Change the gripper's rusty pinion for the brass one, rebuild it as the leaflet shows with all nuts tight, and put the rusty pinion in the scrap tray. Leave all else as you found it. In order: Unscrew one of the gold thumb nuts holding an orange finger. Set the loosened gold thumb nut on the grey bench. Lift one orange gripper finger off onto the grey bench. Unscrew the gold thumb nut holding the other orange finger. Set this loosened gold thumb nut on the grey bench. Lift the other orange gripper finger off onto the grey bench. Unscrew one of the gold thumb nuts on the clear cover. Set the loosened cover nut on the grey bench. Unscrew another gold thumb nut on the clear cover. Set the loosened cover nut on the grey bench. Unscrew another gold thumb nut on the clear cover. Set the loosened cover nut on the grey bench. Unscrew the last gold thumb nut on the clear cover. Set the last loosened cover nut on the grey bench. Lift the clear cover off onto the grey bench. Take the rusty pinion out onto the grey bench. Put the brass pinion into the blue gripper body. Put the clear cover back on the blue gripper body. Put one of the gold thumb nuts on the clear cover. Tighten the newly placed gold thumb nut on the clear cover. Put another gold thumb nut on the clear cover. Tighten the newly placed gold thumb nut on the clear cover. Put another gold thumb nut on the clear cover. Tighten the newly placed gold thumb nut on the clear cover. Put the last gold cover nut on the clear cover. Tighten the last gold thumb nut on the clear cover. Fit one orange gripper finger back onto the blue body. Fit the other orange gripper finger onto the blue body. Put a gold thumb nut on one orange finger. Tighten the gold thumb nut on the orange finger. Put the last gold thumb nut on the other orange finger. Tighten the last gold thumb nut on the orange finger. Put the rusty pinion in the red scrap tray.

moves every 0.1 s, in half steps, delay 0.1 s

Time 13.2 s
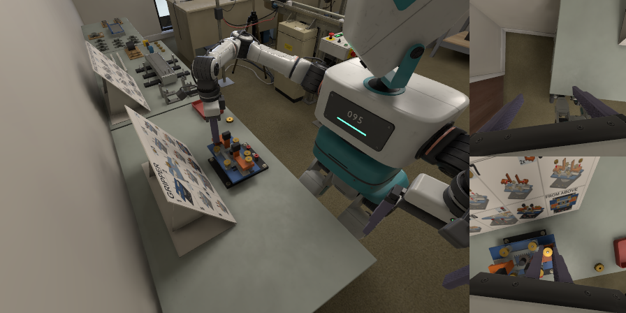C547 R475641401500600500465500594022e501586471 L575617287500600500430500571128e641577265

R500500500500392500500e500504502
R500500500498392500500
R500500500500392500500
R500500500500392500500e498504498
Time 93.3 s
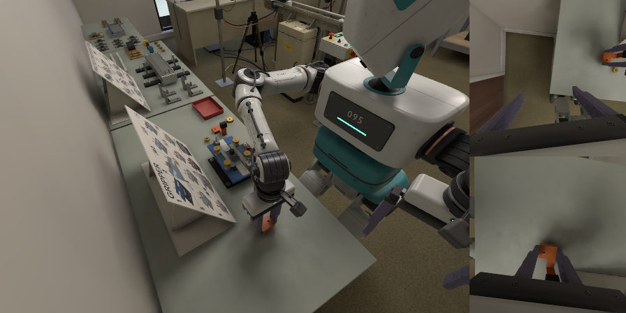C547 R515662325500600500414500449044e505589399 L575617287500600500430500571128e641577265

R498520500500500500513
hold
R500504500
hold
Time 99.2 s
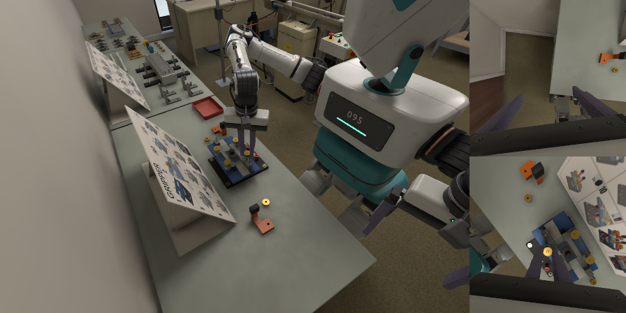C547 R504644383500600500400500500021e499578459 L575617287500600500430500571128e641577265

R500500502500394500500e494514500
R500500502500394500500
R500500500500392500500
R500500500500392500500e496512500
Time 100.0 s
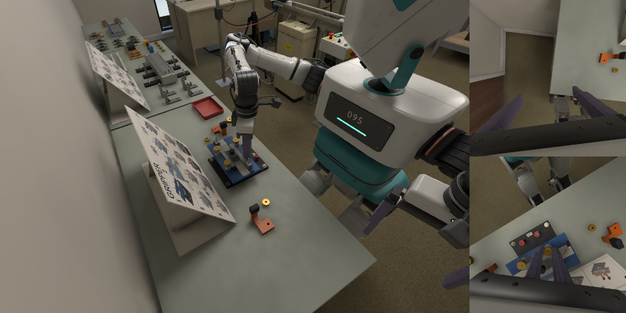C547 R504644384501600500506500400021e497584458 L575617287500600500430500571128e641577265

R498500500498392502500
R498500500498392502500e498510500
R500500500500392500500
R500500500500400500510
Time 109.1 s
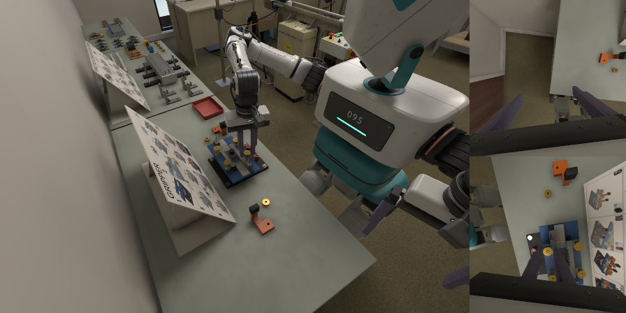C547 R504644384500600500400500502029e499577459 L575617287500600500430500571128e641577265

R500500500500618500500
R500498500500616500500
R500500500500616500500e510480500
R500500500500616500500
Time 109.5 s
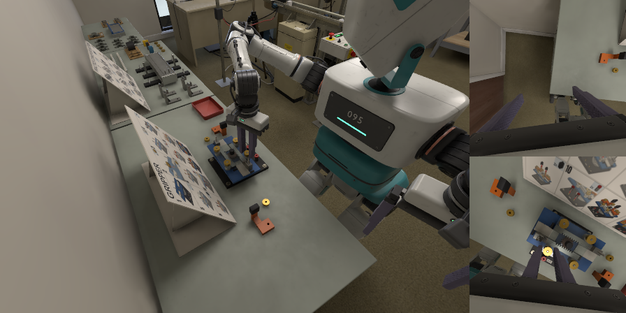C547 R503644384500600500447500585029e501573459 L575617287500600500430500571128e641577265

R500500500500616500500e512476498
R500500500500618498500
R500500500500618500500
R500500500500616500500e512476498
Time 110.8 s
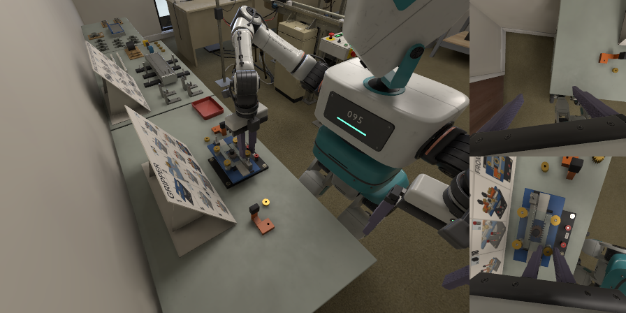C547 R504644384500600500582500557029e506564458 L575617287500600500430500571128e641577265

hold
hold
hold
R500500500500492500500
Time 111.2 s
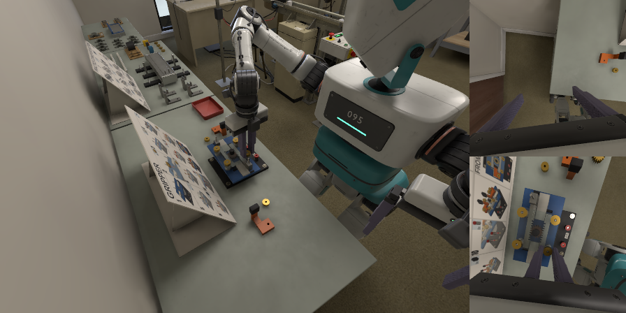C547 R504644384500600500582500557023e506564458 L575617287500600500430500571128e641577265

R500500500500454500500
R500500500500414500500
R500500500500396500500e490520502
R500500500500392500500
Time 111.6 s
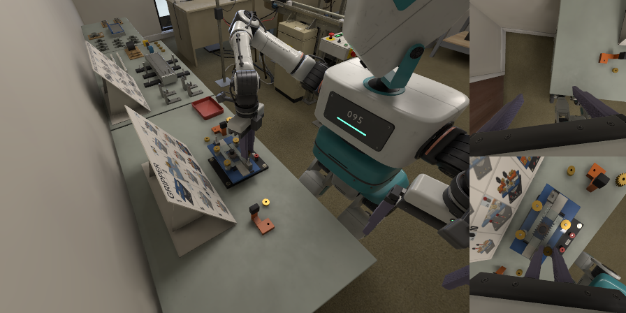C547 R504644384500600500532500595023e504567458 L575617287500600500430500571128e641577265

R500500500500392500500
R500500500500392500500e490518502
R500500500500392500500
R500500500500392500500
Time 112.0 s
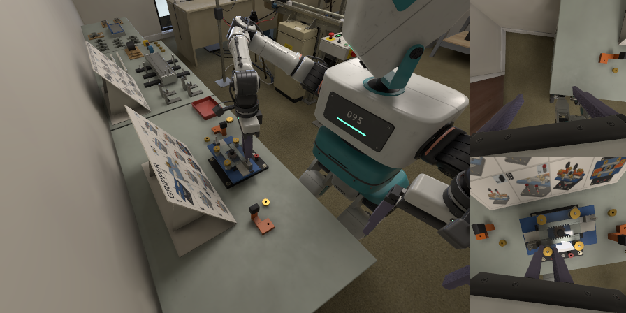C547 R504644384500600500462500592023e502572459 L575617287500600500430500571128e641577265

R500500500500392500500e492516502
R500500500500392502500
R500500500500392502500
R500500500500392500500e492518502
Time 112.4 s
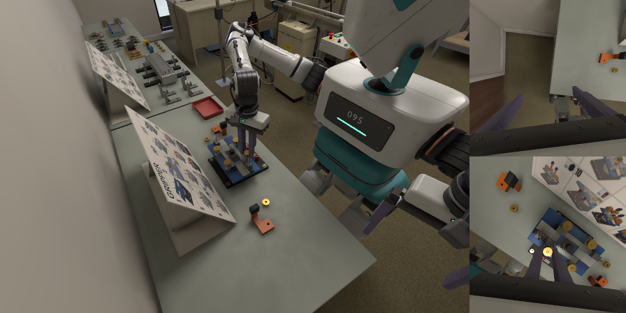C547 R504644384500600500406500535023e500576459 L575617287500600500430500571128e641577265

R500500500500392500500
R500500500500392500500e494514500
R500500500500392500500
R500500500500392500500e496510500
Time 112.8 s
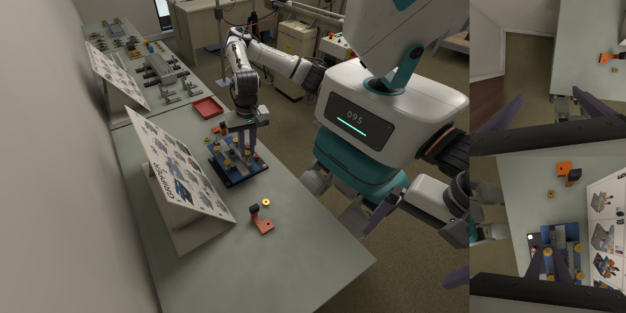C547 R504644384500600500410500455023e498580458 L575617287500600500430500571128e641577265

R500500500500392500500
R500500500500392500500
R500500500498392500500e496514502
R500500500498394500500
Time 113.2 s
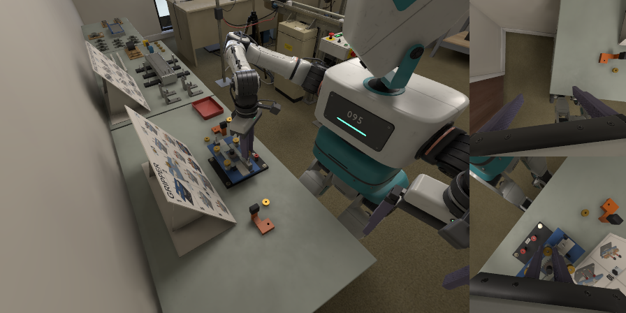C547 R504644384500600500481500402023e497583458 L575617287500600500430500571128e641577265

R500500500500392500500
R500500500500392500500e496512500
R500500500500392500500
R500500500498392500500
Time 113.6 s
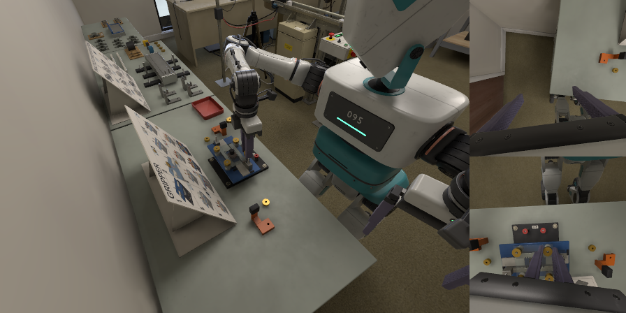C547 R504644384500600500550500414023e496586458 L575617287500600500430500571128e641577265

R500500500498392500500e498510500
R500500500500400500510
R500500500500438500506
R500500500500478500500
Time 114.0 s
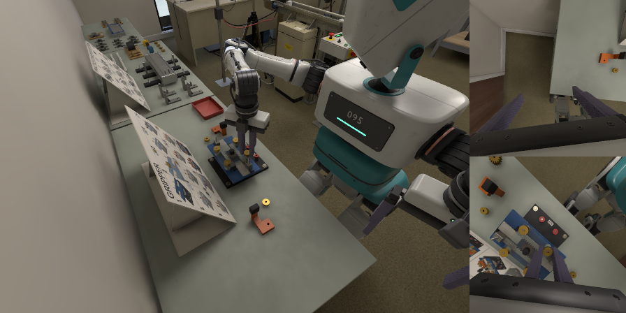C547 R504644384500600500593500464026e496588458 L575617287500600500430500571128e641577265

hold
R500500500500508500500
R500500500500550500500
R500500500500594500500e504486504
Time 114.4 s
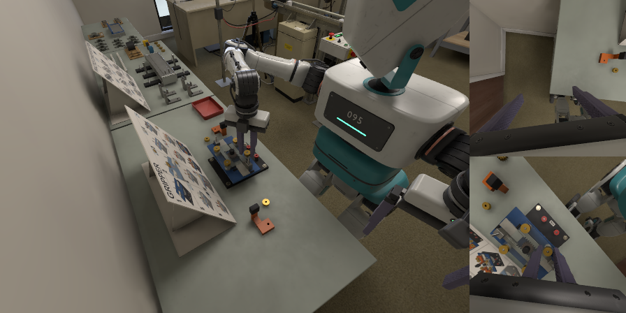C547 R504644384500600500587500451029e496588458 L575617287500600500430500571128e641577265

R500500500500614500500
R500500500500616500500
R500500500500616500500e506484504
R500500500500618500500
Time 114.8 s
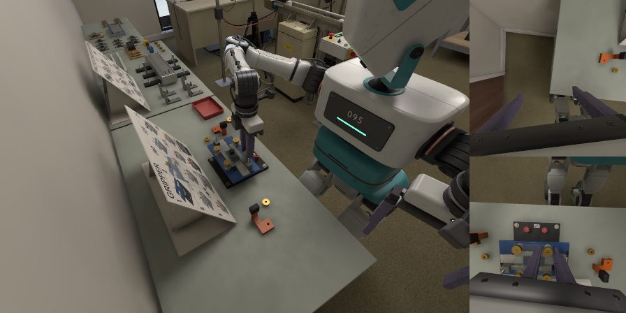C547 R504644384500600500519500402029e497584458 L575617287500600500430500571128e641577265

R500498500500618500500
R500500500500616500500e506482502
R500500500500616500500
R500500500500616500500
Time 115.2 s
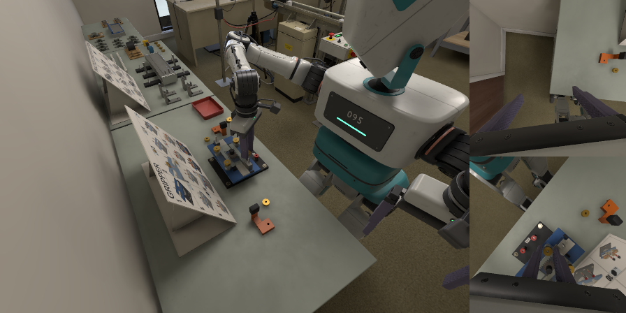C547 R504644384500600500436500423029e498581459 L575617287500600500430500571128e641577265

R500500500500618500500e506484500
R500500500500618500500
R500500500500616498500e508480500
R500500500500616498500
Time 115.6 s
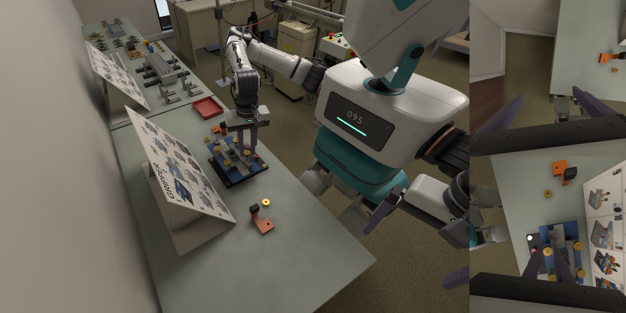C547 R504644384500600500400500501029e499577459 L575617287500600500430500571128e641577265

R500500500500618500500
R500500500500616500500e510480500
R500500500500616500500
R500500500500618500500
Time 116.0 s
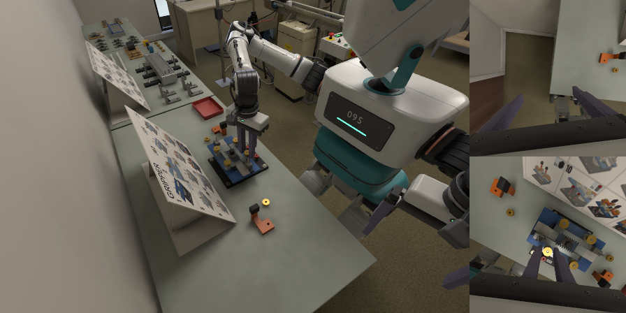C547 R503644384500600500438500578029e501573459 L575617287500600500430500571128e641578265

R500500500500616498500e510478500
R500500500500616498500
R500500500500618500500
R500500500500618500500e514476498
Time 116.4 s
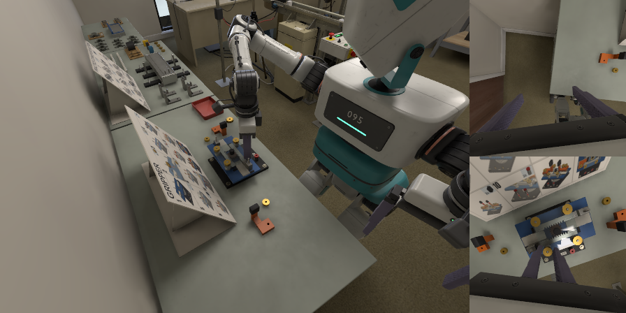C547 R504644384500600500522500598029e503569458 L575617287500600500430500571128e641577265

R500500500500616500500
R500498498500608500500
R500500500500568500500
hold
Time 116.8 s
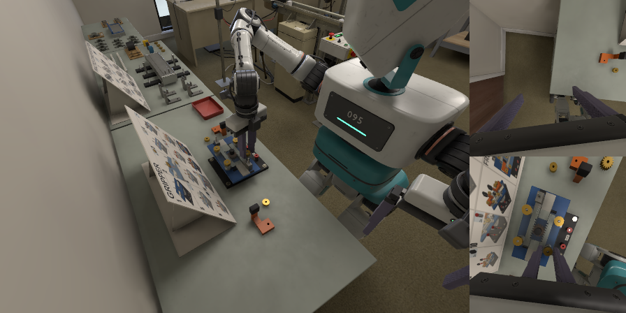C547 R503644383500600500582500558029e506565458 L575617287500600500430500571128e641577265

hold
R500500500500500500500
hold
R500500500500500500471
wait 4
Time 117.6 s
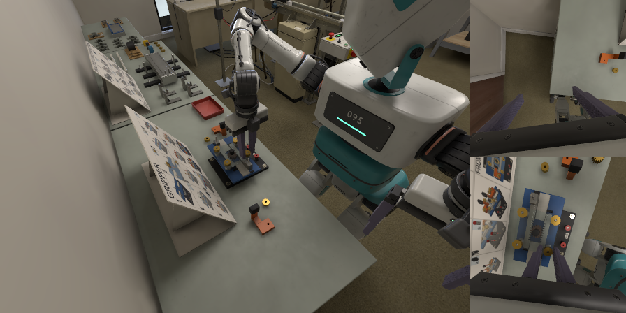C547 R504644384500600500582500557023e506565458 L575617287500600500430500571128e641577265

hold
R500500500500492500500
R500500500500454500500e498504502
R500500500500414500500
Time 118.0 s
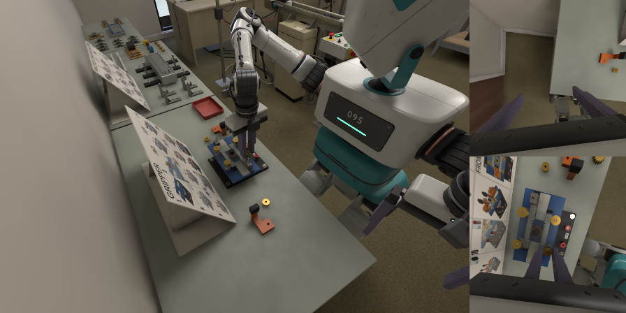C547 R504644384500600500578500562023e505565458 L575617287500600500430500571128e641577265

R500500500500396500500
R500500500500392500500e488520504
R500500500500392500500
R500500500500392500500
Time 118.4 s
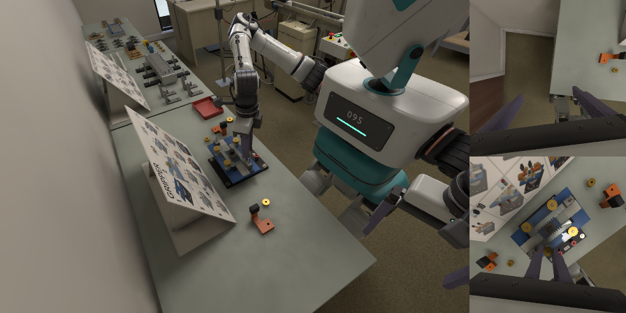C547 R504644384500600500501500600023e503570459 L575617287500600500430500571128e641577265

R500500500500392500500e492518502
R500500500500392500500
R500500500500392500500
R500500500500392500500e492516502
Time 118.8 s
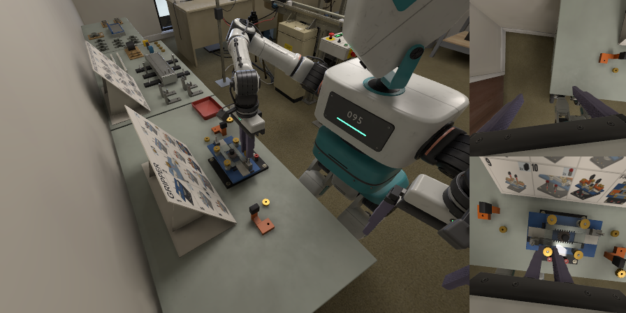C547 R504644384500600500435500576023e501575459 L575617287500600500430500571128e641577265

R500500500500392500500
R500500500500392500500e494514502
R500500500500394500500
R500500500500394500500
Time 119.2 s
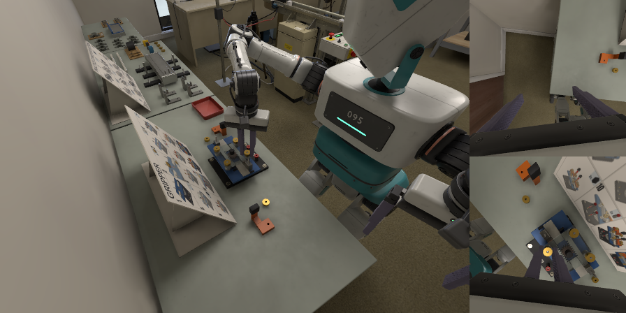C547 R504644383500600500400500505023e499578459 L575617287500600500430500571128e641577265

R500500500500392500500e494514502
R500500500498392500500
R500500500500392500500
R500500500500392500500e496512500
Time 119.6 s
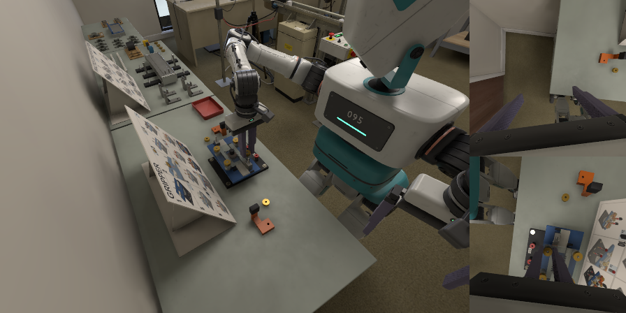C547 R504644384500600500428500431023e498582458 L575617287500600500430500571128e641577265

R500500500500392500500
R500500500500392500500
R500500500500392500500e496510500
R500500500498392500500
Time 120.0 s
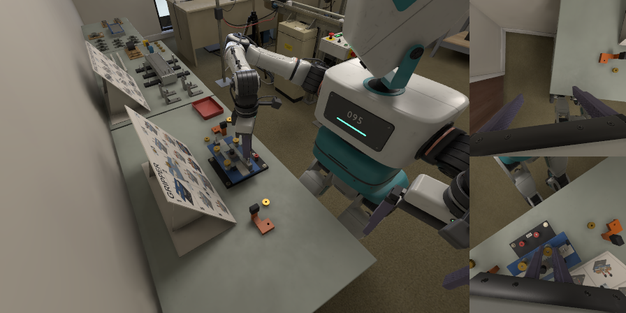C547 R504644384500600500501500400023e497584458 L575617287500600500430500571128e641577265

R500500500498392500500
R500500500500392500500e496512498
R500500500500392500500
R500500500500400500510
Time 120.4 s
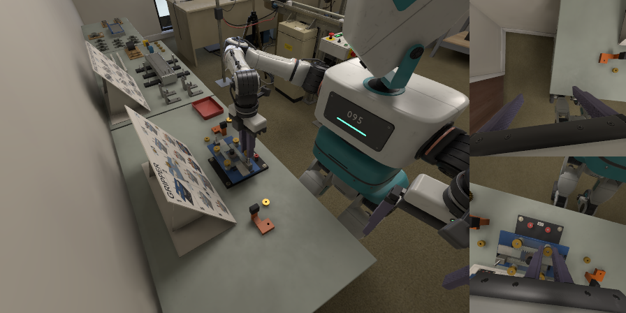C547 R504644384500600500574500433023e496587458 L575617287500600500430500571128e641577265

R500500500498438500506
R500500500498478500500
R500500500500496500500
hold
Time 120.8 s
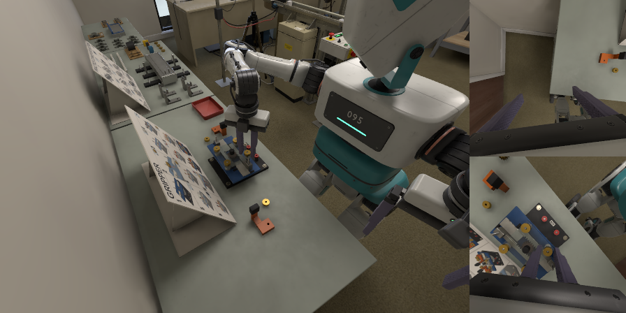C547 R504644384500600499594500465033e495589458 L575617287500600500430500571128e641577265

hold
R500500500500508500500e502492502
R500500500500550500500e504486502
R500500500500594500500
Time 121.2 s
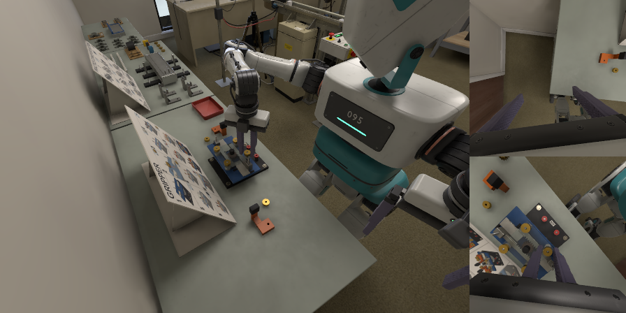C547 R504644384500600500591500459029e496587458 L575617287500600500430500571128e641577265

R500500500500612500500
R500500500500616500500e504486502
R500500500500618500500
R500500500500618500500e506482502
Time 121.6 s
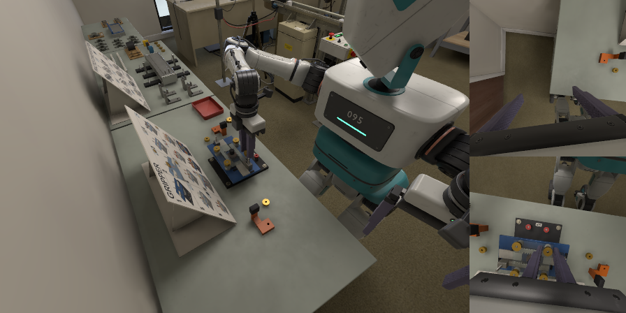C547 R504644384500600500530500404029e497585458 L575617287500600500430500571128e641577265

R500500500500616500500
R500500500500616500500
R500500500500618498500e506484502
R500500500500618500500
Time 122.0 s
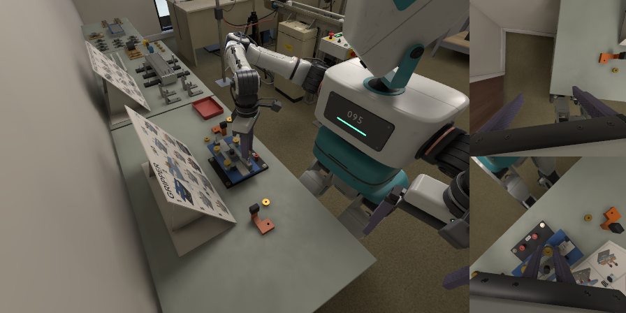C547 R504644384500600500445500417029e498581459 L575617287500600500430500571128e641577265

R500500498500616500500e508480500
R502500500500616500500
R500500500500618500500
R500500500500616500500e506484500
